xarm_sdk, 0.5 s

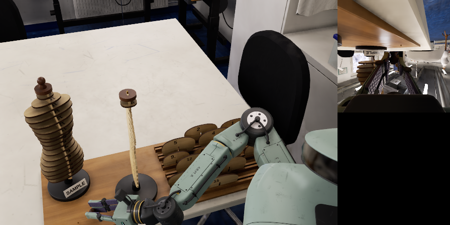R 250 611 60, 4 95 -32, -100 4 0, 20. Base. Camera -325 239 950, 76 19 -62, 24 -97 0
arm.set_servo_cartesian([249.8, 610.8, 59.5, -179.2, 71.1, -91.8])
arm.set_gripper_position(143)
base.move(0.0, 0.0, 0.0)

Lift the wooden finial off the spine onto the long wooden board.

arm.set_servo_cartesian([249.7, 610.9, 37.0, -179.2, 71.1, -91.8])
arm.set_gripper_position(85)
base.move(0.1, -0.1, 0.0)
